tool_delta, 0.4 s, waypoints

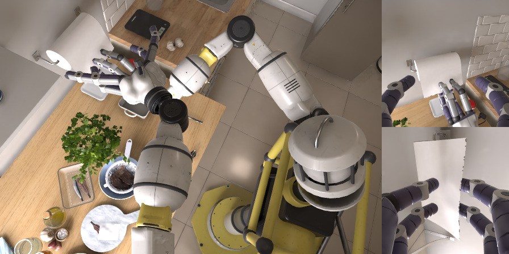R -282 1043 744, -85 -34 41, -30 94 15, 28, tips 29 -25 235, 29 29 234, -29 29 234, -29 -29 234. L -177 799 602, -63 17 76, 77 0 64, 202, tips 29 159 208, 29 -164 206, -29 -80 235, -29 80 235. Camera 1295, 10 91 39, 99 -11 0

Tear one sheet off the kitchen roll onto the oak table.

R499503494500500500485t500508500i500492500m500492500r500508500 L500500500i500501500m500499500r500501500
